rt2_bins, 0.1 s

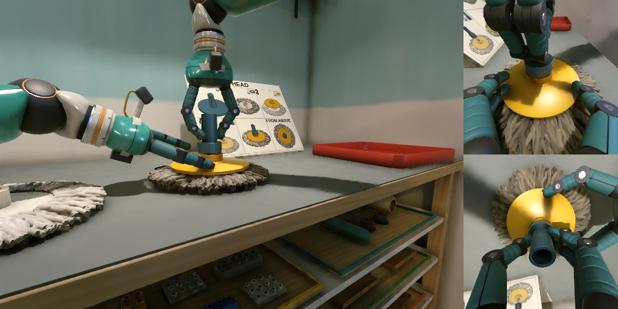R 558 -263 92, 0 0 -100, 30 95 1, 20, tips 0 -19 145, 12 18 146, -12 19 146. L 558 -224 47, 0 -93 -36, -100 3 -9, 100, tips 0 59 145, 12 -57 147, -12 -58 147. Base. Camera 165 -51 110, 82 -55 -14, -56 -83 0

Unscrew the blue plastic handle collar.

0 128 128 128 128 128 169 244 128 128 128 128 128 128 128 128 128 128 128 128 128 128 128 54 128 128 128 128 128 128 128 128 128 128 128 128
